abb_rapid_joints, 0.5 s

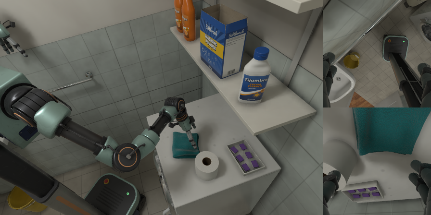R joints 2 50 85 32 -84 -32, 438 -597 127, 7 -31 -95, 87 48 -9, 112, tips 0 -68 145, 12 61 148, -12 60 148. L joints 18 142 129 -37 77 -66, 314 326 547, 0 0 -100, 0 -100 0, 126, tips 0 75 145, 12 -74 147, -12 -74 147. Torso joints 884. Camera -61 -830 954, 54 42 -73, 47 -87 -16
T_ROB_R: MoveAbsJ [1.8,49.6,85.4,31.7,-83.6,-32.3], vmax, fine, tool0;
T_ROB_R: g_MoveTo 111.7;
T_ROB_R: Set_thumb [0.0,-68.1,145.4];
T_ROB_R: Set_index [11.5,61.1,148.0];
T_ROB_R: Set_middle [-11.5,60.2,148.3];
T_ROB_L: MoveAbsJ [18.4,141.8,129.4,-37.1,76.8,-66.2], vmax, fine, tool0;
T_ROB_L: g_MoveTo 126.1;
T_ROB_L: Set_thumb [0.0,75.1,145.4];
T_ROB_L: Set_index [11.5,-74.1,146.5];
T_ROB_L: Set_middle [-11.5,-74.1,146.5];
Set_torso [883.5];

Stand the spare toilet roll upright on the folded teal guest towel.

T_ROB_R: MoveAbsJ [-18.2,62.7,96.5,29.3,-76.5,1.3], vmax, fine, tool0;
T_ROB_R: g_MoveTo 126.1;
T_ROB_R: Set_thumb [0.0,-74.7,145.0];
T_ROB_R: Set_index [11.5,74.1,146.0];
T_ROB_R: Set_middle [-11.5,74.2,146.3];
T_ROB_L: MoveAbsJ [18.1,141.9,129.3,-37.0,76.6,-66.3], vmax, fine, tool0;
